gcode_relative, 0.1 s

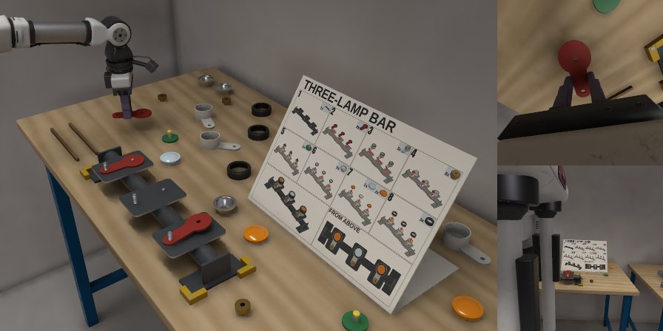R 730 344 60, 1 0 -100, -47 -88 0, 29. Base. Camera 230 -893 711, 50 68 -54, 80 -60 -1

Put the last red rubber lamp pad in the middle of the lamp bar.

G91 G1 X-7.9 Y-20.8 Z4.9 A-0.1 B0.1 C1.4 S0.0
